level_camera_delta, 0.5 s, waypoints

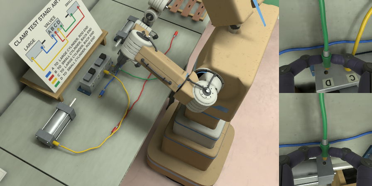R -17 1219 1036, -38 92 1, -45 -18 -87, 9, tips 0 -14 131, 0 12 131. L -102 1223 871, -38 92 2, -46 -17 -87, 10, tips 0 15 129, 0 -11 130. Base. Camera 1254, 1 86 51, 100 -1 0

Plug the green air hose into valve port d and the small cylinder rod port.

R495497503495500491491t500511493i500484489 L494500505499500499490t500491495i500514492 B500500500
